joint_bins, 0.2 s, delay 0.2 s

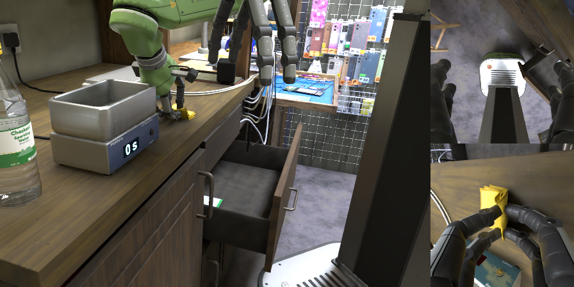R joints -2 18 10 50 109 130 90, 436 -282 776, -40 -40 -83, 58 58 -56, 0, tips 17 -6 147, 18 10 146, -18 9 147, -18 -7 147. L joints -27 -16 58 69 123 144 -120, 430 20 935, 0 0 -100, 0 -100 0, 126, tips 18 74 147, 18 -74 147, -18 -74 147, -18 74 147. Torso joints 787. Camera 693 441 1022, -42 -81 -40, -90 44 5

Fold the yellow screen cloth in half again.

126 125 132 130 123 135 123 0 128 128 128 128 128 128 128 128 128 128 128 128 128 128 128 128 128 128 128 255 128 128 128 128 128 128 128 128 128 128 128 128 128
